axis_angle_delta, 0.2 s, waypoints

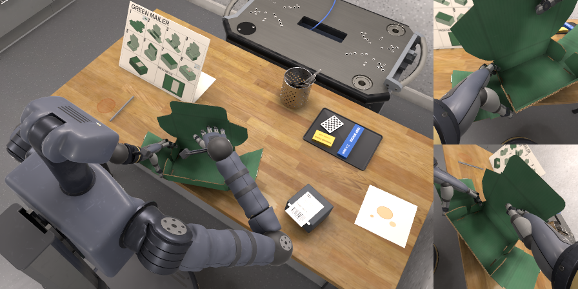R 455 -60 929, 0 -1 -100, 70 72 -1, 28, tips 55 104 74, 27 140 101, 4 153 102, -18 145 97, -40 123 85. L 387 90 806, 10 -55 -83, -96 -27 6, 96, tips 4 -6 125, 22 -131 106, 3 -129 108, -12 -131 105, -31 -125 83. Base. Camera -102 -491 2063, 45 32 -83, 59 -81 0

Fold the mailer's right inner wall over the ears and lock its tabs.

right position: 1.7 0.1 -0.5; rotation: 0.56 -0.83 -0.05 0.2; gripper: 2.8; thumb: 0.0 0.0 0.0; index: 0.0 0.3 -0.4; ring: -0.1 0.0 0.0; little: 0.0 0.1 0.0
left position: 0.0 0.0 -0.1; rotation: -0.73 0.66 -0.18 0.3; thumb: -0.2 -0.3 0.0; index: -0.5 0.0 -0.1; middle: 0.4 0.2 0.1; ring: 0.0 0.0 0.0; little: -0.1 -0.1 0.0
base: 0.0 0.0 0.0
